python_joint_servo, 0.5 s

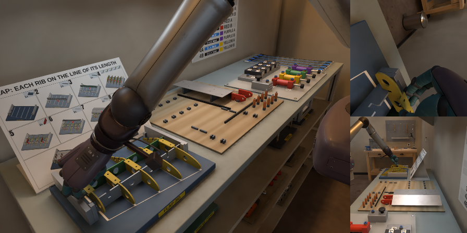R joints -43 52 4 86 -62 -1 0, 513 461 77, 57 -9 -81, -5 99 -15, 10, tips 14 34 124, 23 58 125, 6 60 125, -10 43 56, -22 42 51. Torso joints 759. Base. Camera 76 590 444, 63 -62 -46, -72 -69 -7
arm.servo_j([-0.757, 0.900, 0.075, 1.509, -1.087, -0.011, 0.003])
arm.gripper.move(0.010)
arm.move_thumb(0.014, 0.034, 0.124)
arm.move_index(0.023, 0.058, 0.125)
arm.move_middle(0.006, 0.060, 0.125)
arm.move_ring(-0.010, 0.043, 0.056)
arm.move_little(-0.022, 0.042, 0.051)
torso.move(0.759)
base.move(0.000, 0.000, 0.000)

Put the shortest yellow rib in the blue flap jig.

arm.servo_j([-0.800, 0.909, 0.014, 1.511, -1.070, -0.047, 0.011])
arm.gripper.move(0.000)
arm.move_thumb(0.015, 0.042, 0.122)
arm.move_index(0.023, 0.055, 0.124)
arm.move_middle(0.006, 0.054, 0.123)
arm.move_ring(-0.011, 0.043, 0.055)
arm.move_little(-0.021, 0.042, 0.051)
